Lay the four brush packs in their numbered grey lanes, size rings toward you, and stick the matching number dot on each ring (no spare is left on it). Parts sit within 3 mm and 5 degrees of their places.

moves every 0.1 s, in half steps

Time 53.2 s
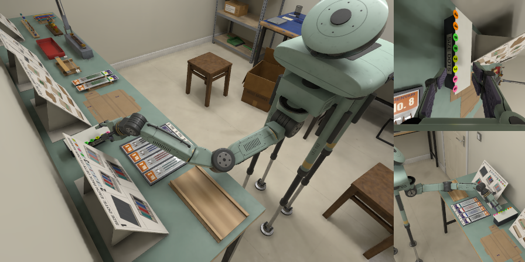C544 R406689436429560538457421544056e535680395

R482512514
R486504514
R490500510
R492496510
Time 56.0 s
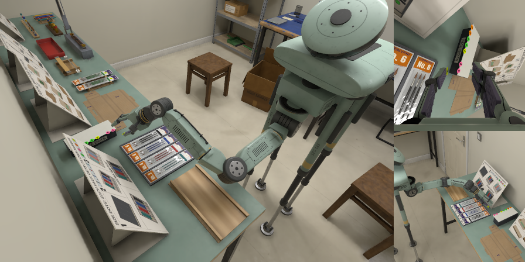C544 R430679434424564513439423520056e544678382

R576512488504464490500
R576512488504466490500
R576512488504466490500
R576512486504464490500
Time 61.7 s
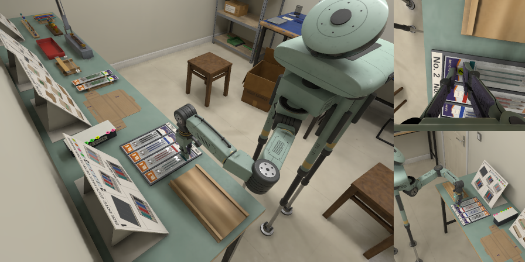C544 R501707426505600506432508427015e565661364

R500492500
R500492500
hold
hold
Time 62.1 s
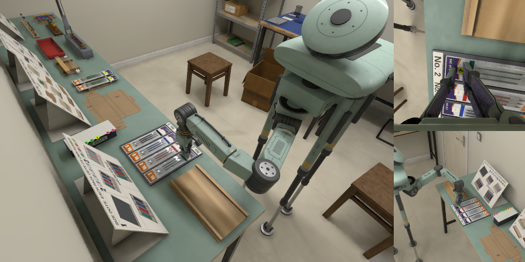C544 R501705426505600506432508427015e565661364

hold
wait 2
R498498500494500504500
R498498498490500508500e502480500
R498498498484500514500
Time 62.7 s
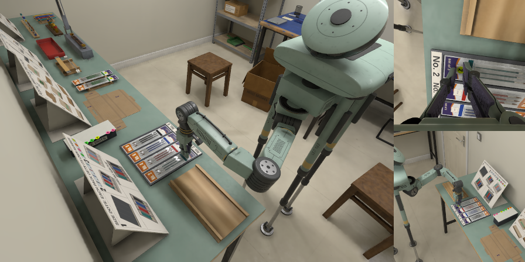C544 R500705426501600501432501426015e565659364

R498498498478500520500
R498498498476500521500
R496496496476500523500
R496496496476500521500
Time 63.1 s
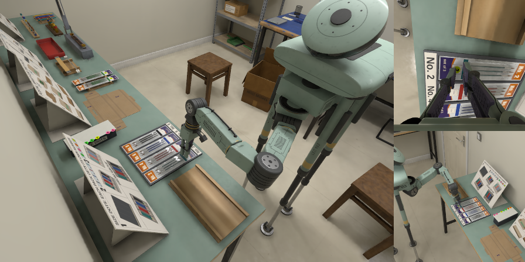C544 R500704425484597483434476428015e565653365

R498496498478500522500
R498498498484500516500
R498498498488500512500e498480506
R498504498492500508500
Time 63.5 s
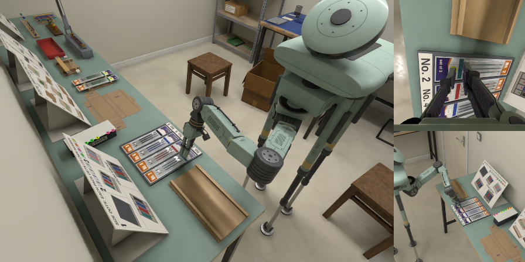C544 R499704425473592472438461432015e564648366

R498508498496500504500
R498512498
R498512498
R500508498
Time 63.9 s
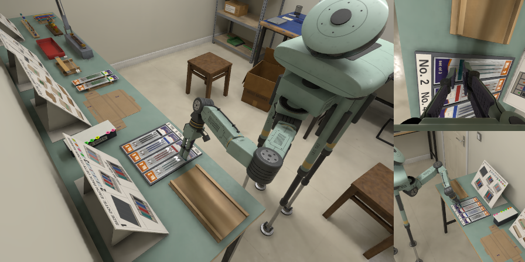C544 R499706425472591471438460433014e564648366

hold
hold
hold
R498482498498500500500
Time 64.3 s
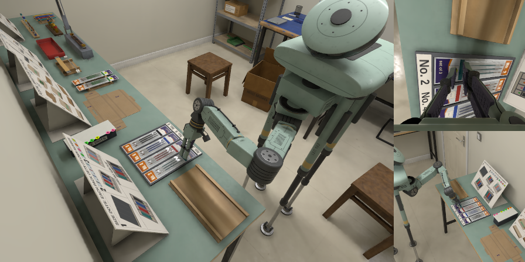C544 R499705425472592471438460433014e564649366

R498456498
R500434500
R500426500e508460506
R500438500
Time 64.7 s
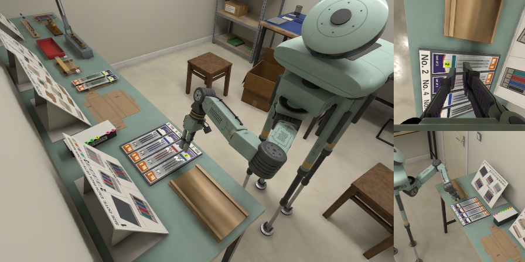C544 R499691424472591470438459433015e565642367

R500460500
R500482500
R500496500
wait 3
B500499500
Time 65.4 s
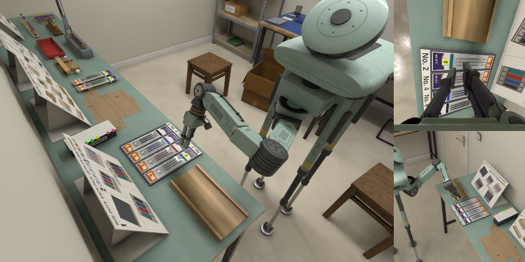C544 R499688425472591470438459433015e565640368

B500496500
B500493500
B500491500
B500489500
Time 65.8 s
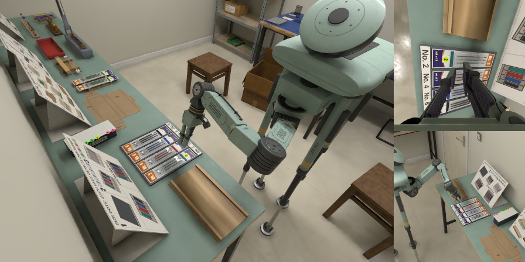C544 R497688427472591470438459433015e564640370

B500486500
B500483501
B499480501
B499478500
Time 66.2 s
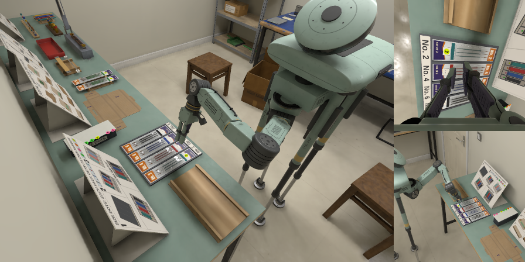C544 R493688432472591470438459433015e560640375

B500476500
B500474500
B500472501
B499470501
